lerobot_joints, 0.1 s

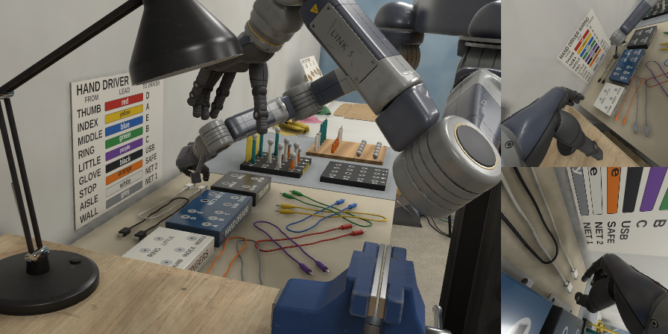R joints 53 60 -99 76 9 -92 51, 501 -445 49, -36 -61 -71, 86 -51 0, 13, tips 15 27 124, 15 66 125, 6 44 74, -10 40 66, -21 39 60. L joints 48 78 -50 99 85 -93 -9, 480 168 338, 5 2 -100, -59 81 -2, 96, tips 15 12 123, 21 -106 124, 4 -106 125, -13 -107 122, -28 -104 102. Torso joints 601. Base. Camera 578 980 500, -15 -95 -28, -99 14 6
{"right_j1.pos": 52.7, "right_j2.pos": 60.2, "right_j3.pos": -99.3, "right_j4.pos": 76.2, "right_j5.pos": 8.7, "right_j6.pos": -92.2, "right_j7.pos": 51.0, "right_grip.pos": 13, "right_thumb_x.pos": 14.8, "right_thumb_y.pos": 27.1, "right_thumb_z.pos": 124.2, "right_index_x.pos": 15.2, "right_index_y.pos": 66.0, "right_index_z.pos": 125.0, "right_middle_x.pos": 6.1, "right_middle_y.pos": 43.8, "right_middle_z.pos": 74.4, "right_ring_x.pos": -10.1, "right_ring_y.pos": 40.0, "right_ring_z.pos": 66.4, "right_little_x.pos": -21.3, "right_little_y.pos": 39.2, "right_little_z.pos": 59.7, "left_j1.pos": 47.6, "left_j2.pos": 77.8, "left_j3.pos": -49.5, "left_j4.pos": 99.3, "left_j5.pos": 85.5, "left_j6.pos": -93.3, "left_j7.pos": -9.3, "left_grip.pos": 100, "left_thumb_x.pos": 15.1, "left_thumb_y.pos": 12.0, "left_thumb_z.pos": 123.1, "left_index_x.pos": 21.1, "left_index_y.pos": -105.7, "left_index_z.pos": 124.2, "left_middle_x.pos": 4.0, "left_middle_y.pos": -106.2, "left_middle_z.pos": 125.3, "left_ring_x.pos": -12.5, "left_ring_y.pos": -106.9, "left_ring_z.pos": 121.5, "left_little_x.pos": -28.1, "left_little_y.pos": -104.4, "left_little_z.pos": 102.2, "t1.pos": 600.6, "forward.pos": 0.0, "left.pos": 0.0, "turn_left.pos": 0.0}

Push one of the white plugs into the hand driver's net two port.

{"right_j1.pos": 53.3, "right_j2.pos": 58.2, "right_j3.pos": -100.5, "right_j4.pos": 73.6, "right_j5.pos": 7.1, "right_j6.pos": -89.6, "right_j7.pos": 52.2, "right_grip.pos": 13, "right_thumb_x.pos": 15.3, "right_thumb_y.pos": 27.6, "right_thumb_z.pos": 123.9, "right_index_x.pos": 15.2, "right_index_y.pos": 66.5, "right_index_z.pos": 125.0, "right_middle_x.pos": 6.0, "right_middle_y.pos": 43.7, "right_middle_z.pos": 74.4, "right_ring_x.pos": -10.2, "right_ring_y.pos": 40.4, "right_ring_z.pos": 66.1, "right_little_x.pos": -21.0, "right_little_y.pos": 39.3, "right_little_z.pos": 60.0, "left_j1.pos": 47.5, "left_j2.pos": 77.8, "left_j3.pos": -49.5, "left_j4.pos": 99.3, "left_j5.pos": 85.5, "left_j6.pos": -93.3, "left_j7.pos": -9.3, "left_grip.pos": 100, "left_thumb_x.pos": 15.1, "left_thumb_y.pos": 12.0, "left_thumb_z.pos": 123.1, "left_index_x.pos": 21.1, "left_index_y.pos": -105.7, "left_index_z.pos": 124.2, "left_middle_x.pos": 4.0, "left_middle_y.pos": -106.2, "left_middle_z.pos": 125.3, "left_ring_x.pos": -12.5, "left_ring_y.pos": -106.9, "left_ring_z.pos": 121.5, "left_little_x.pos": -28.1, "left_little_y.pos": -104.4, "left_little_z.pos": 102.2, "t1.pos": 600.6, "forward.pos": -0.2, "left.pos": 0.0, "turn_left.pos": 0.0}
